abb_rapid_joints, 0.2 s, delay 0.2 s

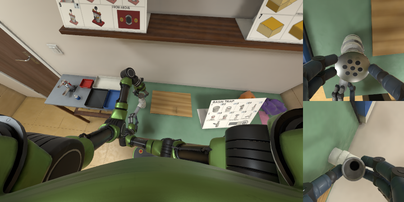R joints -73 14 53 -44 -81 74, 408 141 887, 98 -5 -20, 21 46 86, 24, tips 0 -21 145, 12 20 147, -12 19 146. L joints -9 19 87 43 -108 94, 543 75 1006, -2 -1 -100, -32 -95 2, 48, tips 0 32 145, 12 -33 146, -12 -34 146. Torso joints 778. Base. Camera 97 0 1764, 46 -1 -89, -2 -100 0
T_ROB_R: MoveAbsJ [-73.2,13.5,53.2,-44.1,-81.4,73.8], vmax, fine, tool0;
T_ROB_R: g_MoveTo 23.8;
T_ROB_R: Set_thumb [0.0,-21.4,144.7];
T_ROB_R: Set_index [11.5,19.7,146.7];
T_ROB_R: Set_middle [-11.5,19.2,146.4];
T_ROB_L: MoveAbsJ [-9.0,18.5,86.6,42.8,-108.4,93.6], vmax, fine, tool0;
T_ROB_L: g_MoveTo 48.4;
T_ROB_L: Set_thumb [0.0,32.3,144.7];
T_ROB_L: Set_index [11.5,-32.8,146.1];
T_ROB_L: Set_middle [-11.5,-33.6,146.5];
Set_torso [777.7];
Set_base [0.0,0.0,0.0];

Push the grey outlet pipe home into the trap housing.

T_ROB_R: MoveAbsJ [-71.9,13.6,52.8,-44.6,-80.8,73.6], vmax, fine, tool0;
T_ROB_R: g_MoveTo 9.0;
T_ROB_R: Set_thumb [0.0,-10.0,141.3];
T_ROB_R: Set_index [11.5,8.8,143.6];
T_ROB_R: Set_middle [-11.5,10.1,143.5];
T_ROB_L: MoveAbsJ [-9.0,18.6,86.4,42.8,-108.3,93.5], vmax, fine, tool0;
T_ROB_L: g_MoveTo 33.5;
T_ROB_L: Set_thumb [0.0,16.8,140.9];
T_ROB_L: Set_index [11.5,-20.5,144.2];
T_ROB_L: Set_middle [-11.5,-20.6,144.4];
Set_base [0.0,0.2,0.0];
